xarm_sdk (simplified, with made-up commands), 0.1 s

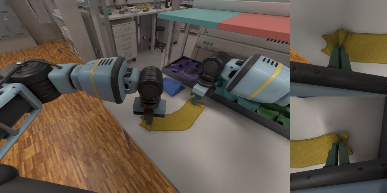R 599 -184 814, 1 -1 -100, 81 -59 1, 5. L 457 30 814, 0 0 -100, 1 -100 0, 3. Base. Head 9 46. Camera 225 12 1205, 69 10 -72, 15 -99 0
right.set_servo_cartesian([599.4, -184.1, 814.5, 179.5, 0.1, 53.8])
right.set_gripper_position(42)
left.set_servo_cartesian([456.9, 30.2, 814.3, 179.9, 0.0, 0.8])
left.set_gripper_position(26)
base.move(0.0, 0.0, 0.0)
head.move(8.5, 45.8)

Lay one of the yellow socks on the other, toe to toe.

right.set_servo_cartesian([598.4, -184.3, 814.4, 179.5, 0.1, 53.8])
right.set_gripper_position(54)
left.set_servo_cartesian([456.0, 29.0, 814.4, 179.8, 0.1, 0.7])
left.set_gripper_position(3)
base.move(0.1, -0.1, 0.0)
